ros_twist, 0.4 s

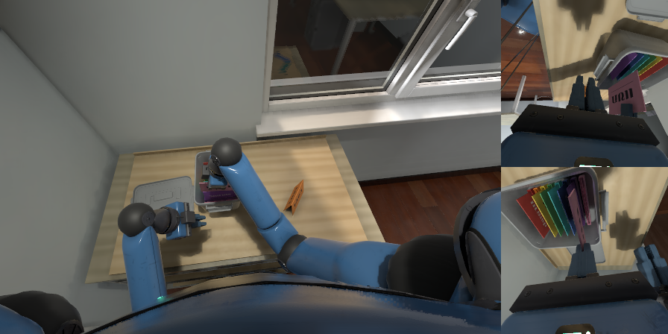R 447 75 233, 16 30 -94, -99 4 -16, 1. L 333 122 201, 21 -46 -86, 98 7 19, 9. Base. Camera 99 -9 855, 54 -7 -84, -13 -99 0

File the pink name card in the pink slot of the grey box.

right_twist: {linear: {x: -0.002, y: 0.002, z: -0.009}, angular: {x: 0.00, y: 0.00, z: 0.00}}
right_gripper: {position: 0.000}
left_twist: {linear: {x: 0.000, y: 0.000, z: 0.000}, angular: {x: 0.00, y: 0.00, z: 0.00}}
left_gripper: {position: 0.009}
cmd_vel: {linear: {x: 0.000, y: 0.000}, angular: {z: 0.000}}
